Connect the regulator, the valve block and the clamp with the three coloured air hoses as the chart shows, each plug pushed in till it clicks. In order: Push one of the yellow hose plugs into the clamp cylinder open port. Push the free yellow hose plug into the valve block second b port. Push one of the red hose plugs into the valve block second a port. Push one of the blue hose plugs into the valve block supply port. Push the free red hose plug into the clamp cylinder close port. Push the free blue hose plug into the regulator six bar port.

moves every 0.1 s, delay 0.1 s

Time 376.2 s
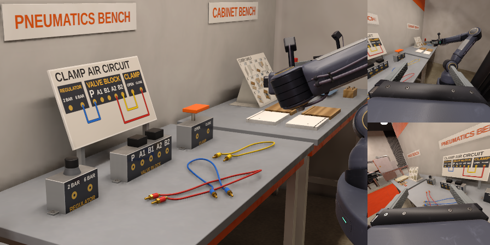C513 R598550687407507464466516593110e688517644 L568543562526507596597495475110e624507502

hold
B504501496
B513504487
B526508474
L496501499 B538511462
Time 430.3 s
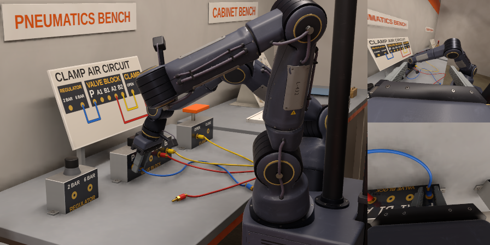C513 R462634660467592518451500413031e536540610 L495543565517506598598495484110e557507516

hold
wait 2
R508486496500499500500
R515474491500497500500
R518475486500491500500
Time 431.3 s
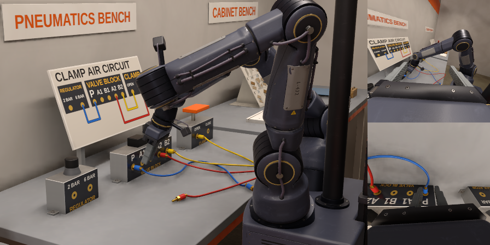C513 R471624653464593511469500405030e547527611 L495543565517506598598495483110e556507516

R521499479500481499500e516483512
R521500480499481499500e515485514
R521501480499481499500e514487514
R521502480500482499500e514488514
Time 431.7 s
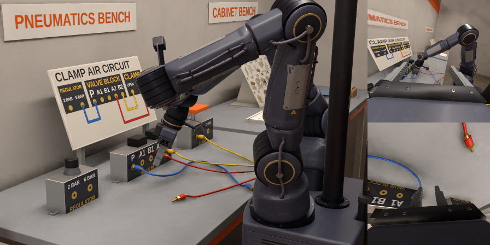C513 R479624644464593501498500400030e554519615 L495543565517506598598495483110e556506516

R522501480500482499500e513489513
R522501480500481499500
R521501481500481499500
R522502481500482499500
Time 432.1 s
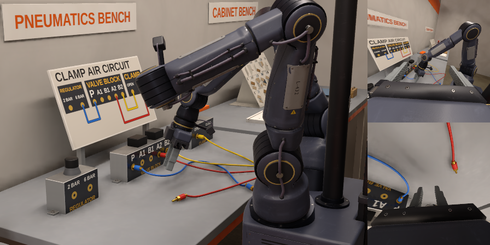C513 R488624635466594491526500403030e560514621 L495543565517506598598495483110e556506516

R522501480500482499500
R522501480500481499500
R521501482500482499500
R518501485500486499500
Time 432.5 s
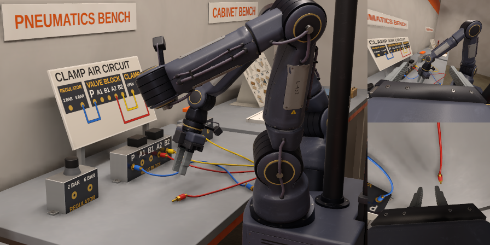C513 R497625627471594483551500414030e565511626 L495543565517506598598495483110e556506516

R513500488500489499500
R508500493500493500500
hold
R502500500500500500500
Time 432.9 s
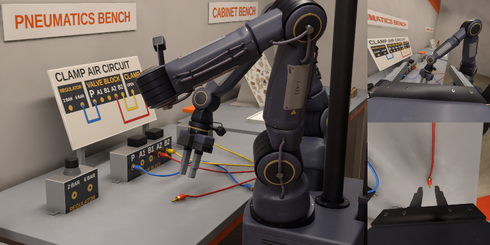C513 R502626621475594478565500424030e567510628 L495543565517506598598495483110e556506516

hold
hold
R501499501
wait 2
R498512496501502499500
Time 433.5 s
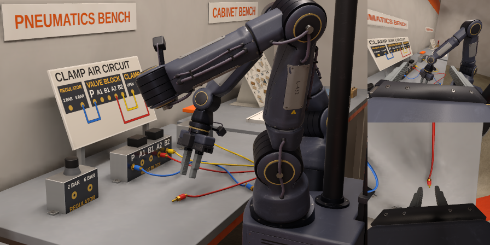C513 R502626622475594478565500424030e567510628 L495543565517506598598495484110e556506516

R494524493502504498500e478513486
R493528493501504499500e476515487
R495522494500502500500e481512495
R498516497500501500500e485509500
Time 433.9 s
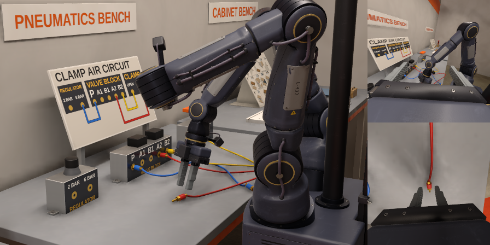C513 R500635619476595481562500421030e560515624 L495543565517506598598495484110e556507516

R499511498e490506501
R499508499e493505501
R499507499e494504501
R500505499e495503501
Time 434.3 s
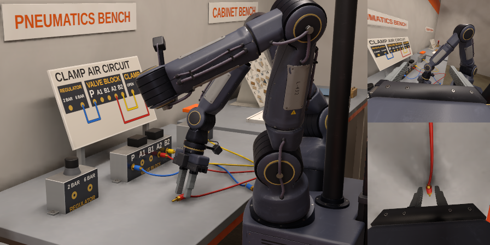C513 R498640618476595481561500421030e555518624 L495543565517506598598495484110e556507516

R500504499e496502501
R500503500e497502501
R500503500e497502501
Re499501501
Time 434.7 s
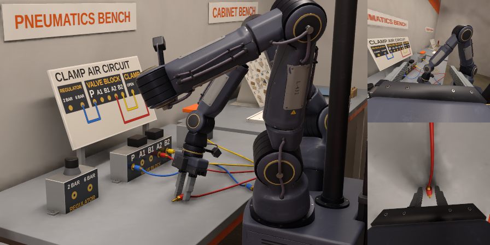C513 R498642618476595481561500421030e553519624 L495543565517506598598495484110e556506516

hold
hold
R502499500500500500469
hold
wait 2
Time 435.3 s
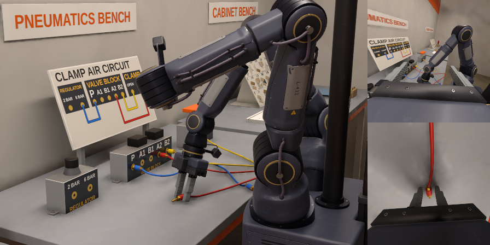C513 R498642617476595481561500421025e552519624 L495543565517506598598495483110e556507516

hold
hold
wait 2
R502482503500501500500
R502464505501503501500
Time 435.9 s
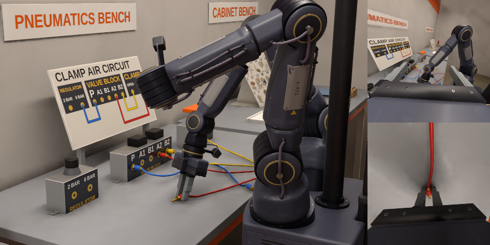C513 R498642618476595481561500421015e552519624 L495543565517506598598495484110e556507516

R503452506501505501500
R503448507501507501500
R503445511501508501500
R504446514501508501500e539485493
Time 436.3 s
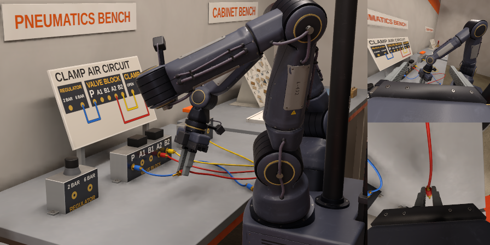C513 R499621620473595485554502416015e567511620 L495543565517506598598495483110e556507516

R506447519501508502500e538487497
R508450524501508502500
R510455532501509501500
R512462539501509501500
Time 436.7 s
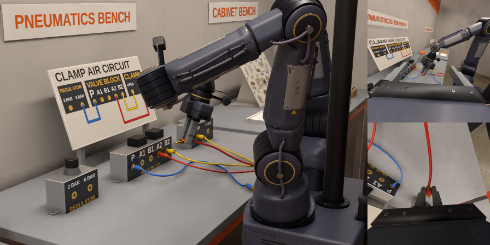C513 R501599629469594489543504410015e584505620 L495543565517506598598495483110e556506516

R514470545501508501500
R516476550502508501500e520496517
R517486552502508501500e514498515
R517492553502508501500e511499516
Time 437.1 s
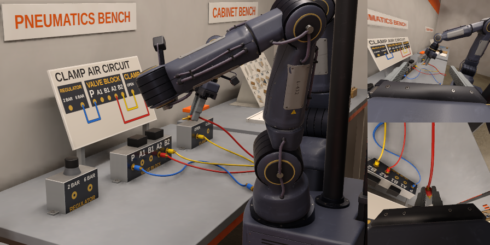C513 R507587649467594495532506405015e595502627 L496543565517506598598495483110e556506516

R518497555502508501500e508500518
R519499555501509501500e505500517
R518501554501509501500
R518501555502508501500
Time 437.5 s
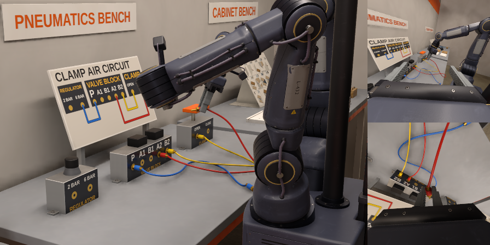C513 R515586672465594500519507402015e599502635 L496543565517506598598495483110e556506516

R518501553502508501500
R519500554502508501500
R518500554502508501500e490503512
R518501554502508500500e485503511
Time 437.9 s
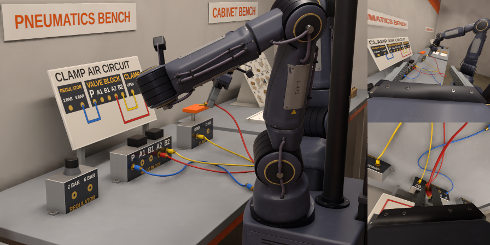C513 R523586696463593506508510401015e599503643 L496543565517507598598495484110e556506516

R518501553502508500500e483504513
R518500554502509501500e482505515
R518500553502509501500e481507517
R518500553502508501500e479508520
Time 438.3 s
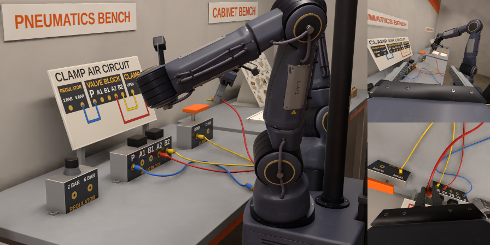C513 R530587719464592513495512401015e592505648 L496543566517507598598495484110e556506516

R518501554502508501500e479511522
R518502553502508501500e479513525
R518504553502508501500e479516527
R517508553502509501500
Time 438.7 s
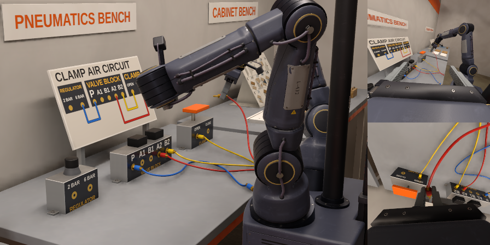C513 R537588742465592519483514402015e582509658 L496543566517507598598495484110e556507516

R514516551502509501500
R512523549503508500500
R509531543503508500500
R505537536502508501500
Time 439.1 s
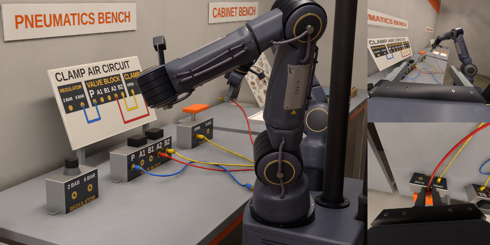C513 R543596764468591526471517406015e574519673 L495543566517507598598495484110e556507516

R500545529502508501500e482530525
R496550522503509500500
R493551514503509500500
R493550509502508500500
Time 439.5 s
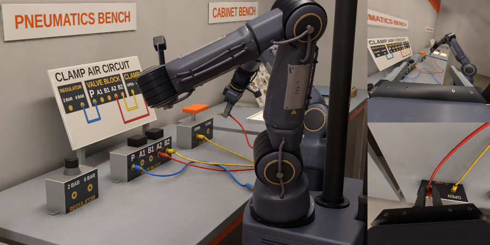C513 R543616776471590532460519410015e567532684 L496543566517507598598495484110e556506516

R493542505502506500500
R494531503502504500500
R497517501
R499505500
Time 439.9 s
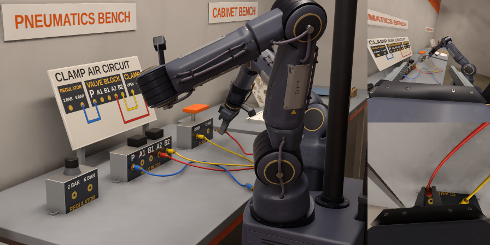C513 R540633778474589536453521414015e562541689 L496543566517507598598495484110e556506516

hold
hold
hold
hold
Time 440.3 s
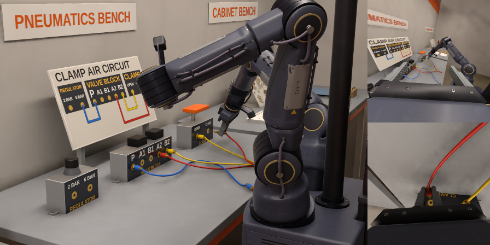C513 R540634778473589536453521414015e562542689 L496543566517507598598495484110e556506516

hold
R500499498
hold
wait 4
R494499503
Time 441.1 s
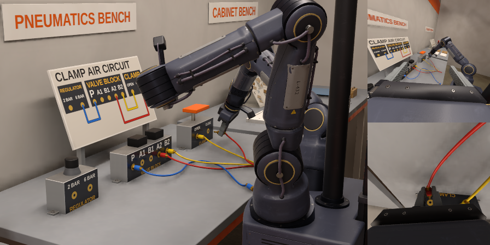C513 R539634778473589536453521414015e562542689 L496543566517507598598495484110e556506516

R488499506499501501500e491512502
R487499506
R489499505500500500500
R490498506
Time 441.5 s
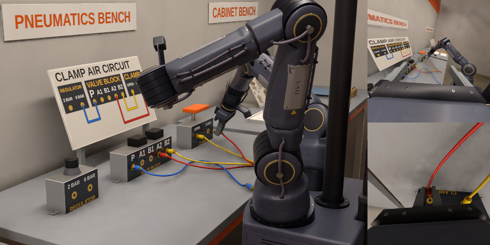C513 R535634780473590536452519415015e559546690 L495543566517507598598495484110e556507516

R490499506
R490499505
R489499505
R487500507
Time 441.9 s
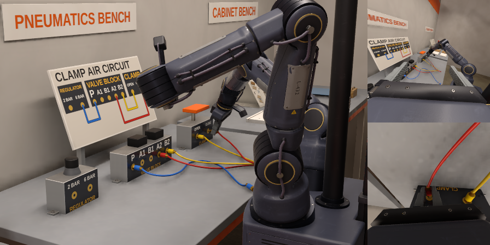C513 R532634782474590535452520415015e557549691 L496543565517507598598495483110e556507516

R488500506
R488500506
hold
hold
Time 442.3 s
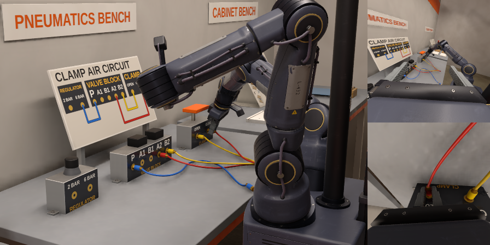C513 R530634784474590535452519414015e556552692 L496543565517506598598495483110e556507516

hold
R495499503
R498499501
R500499499
R502499498
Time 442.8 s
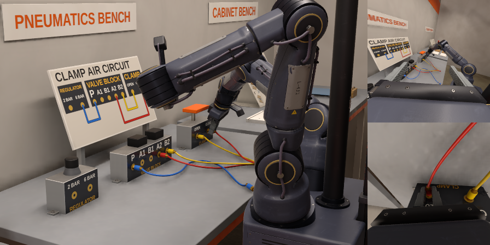C513 R530634784474590535452519414015e557551692 L496543565517507598598495484110e556507516

R502499498
hold
hold
R502499498500500500516
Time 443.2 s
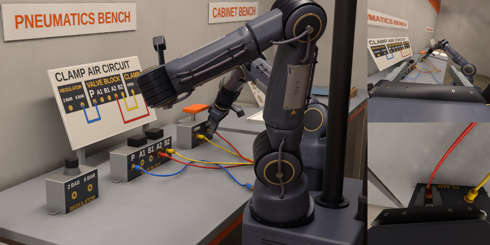C513 R530634784473589536452520415015e557550691 L495543566517507598598495484110e556507516

hold
hold
hold
hold
hold
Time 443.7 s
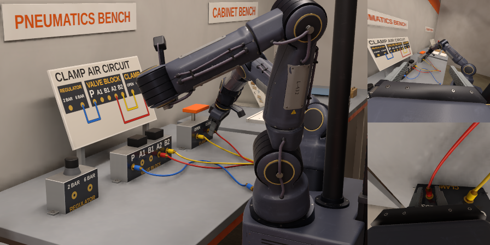C513 R530634783473589536452520415031e557550691 L496543566517507598598495483110e557507516

hold
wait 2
R507486493500499500500 L500499489500496500500
R513473486500497500500 L499499478500491500500
R514469480499491500500 L500499471500488500500
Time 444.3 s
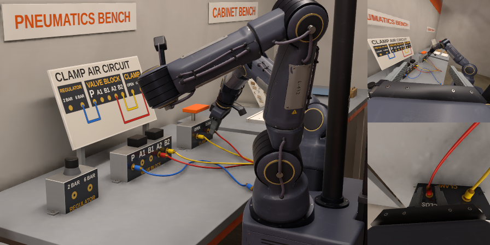C513 R532630782473589536453520414031e558547690 L495543563513507599599495488110e557507516

R512474476498484500500e516474491 L500500469500487500500
R510480472498481499500e517475490 L500500473500489500500
R509485469498481499500e518476490 L501500480500492500500
R506489466498481499500 L501500488500495500500
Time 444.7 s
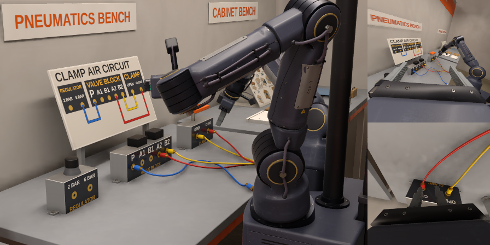C513 R537620771467590527473519405031e565535685 L495543551496507600600495505110e564506517

R505493464498481499500
R504496463498481499500
R503498462498481499500
R503499462498481499500
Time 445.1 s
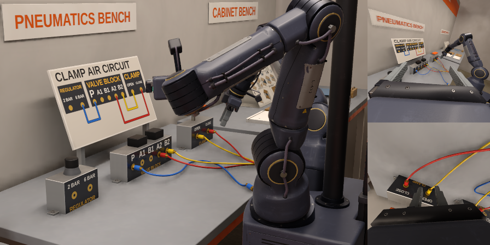C513 R538618756462591515501516401031e572526681 L495543549492507599600494508110e565506518

R504499463498482498500
R504499464499482498500e508489489
R503499462499481499500
R504500463499481499500
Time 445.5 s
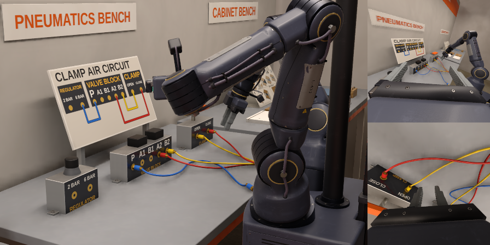C513 R539617740462592502529514405031e578520676 L495543549493507600600494508110e565506518

R504500463499481498500
R504499463499481498500
R504499463499481498500
R504499463499482498500
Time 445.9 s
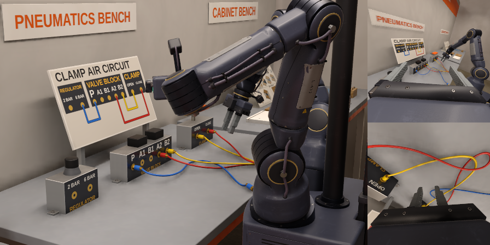C513 R541617724465593491554512417031e583516672 L495543549493507600600494508110e565506518

R505500463499481498500
R505499463499481498500
R505499463499481498500e506493489
R504499463500481498500
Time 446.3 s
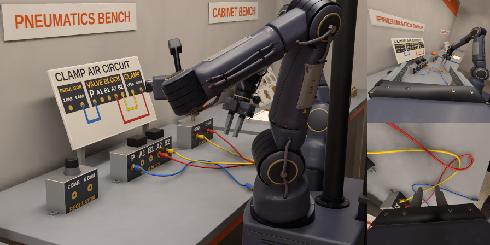C513 R542617708471594481576510435031e587512668 L495543549493507600600494508110e565506518

R505500464500481498500
R505500465500482498500
R505499465500482498500
R505499464500481498500
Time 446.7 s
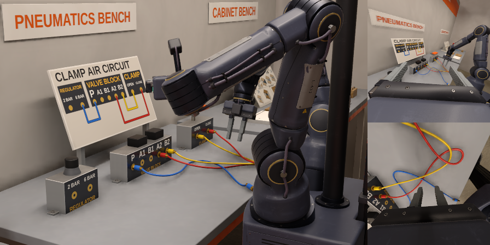C513 R544618693480595475591508459031e591509663 L495543549493507600600494508110e565506518

R505499464500481498500
R505500464501481498500
R505500466501481499500
R505500465501481499500
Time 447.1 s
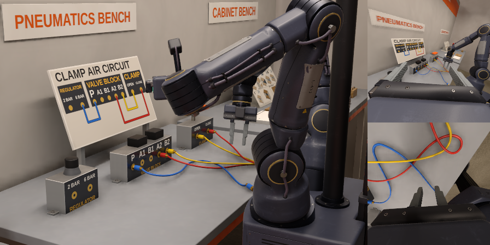C513 R546618678491596472599505486031e595508660 L495543549493507600600494508110e565506518

R505500465501481498500
R505501465501481498500
R505503466501481498500
R505505466501481499500
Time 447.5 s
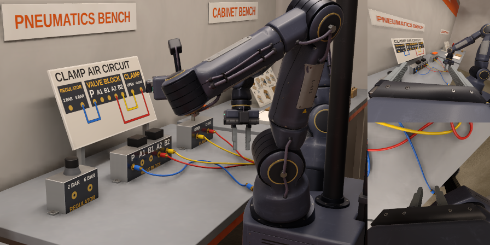C513 R548618663501596472599503515031e598506657 L495543549493507600600494508110e565506518

R505507468501482499500
R505510469501482499500e487499491
R505512470501482499500
R503512476501485500500
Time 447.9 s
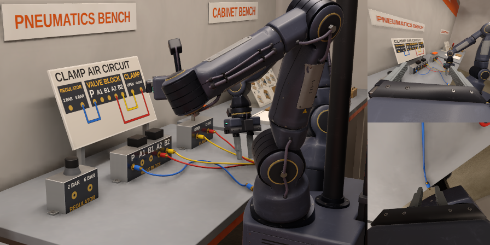C513 R549622649510597476591501542031e594506655 L495543549493507600600494508110e565506518

R503510483500489500500
R502506491500494500500
hold
hold
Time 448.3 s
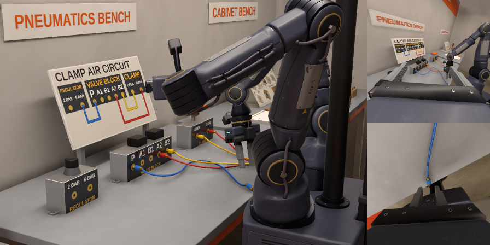C513 R550626643514597479584500554031e589506652 L495543549493507600600494508110e565506518

R501499500
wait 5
R501501501
hold
hold
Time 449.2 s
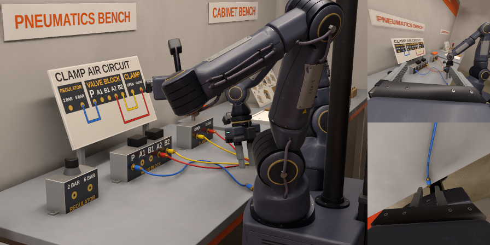C513 R550626643514597478584500554031e589506652 L495543549493507600600494508110e565506518

hold
R502512498500499500500
R503525495501499500500
R504528495
R504523496
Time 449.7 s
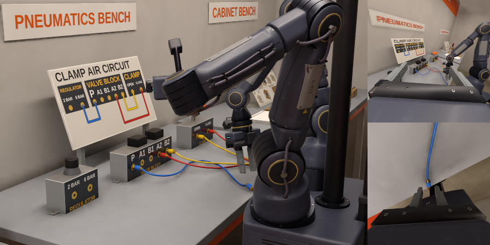C513 R551631642514597479584499554031e583507652 L495543549493507600600494508110e565506518

R503517497500500501500
R502511497
R502507498
R502507499
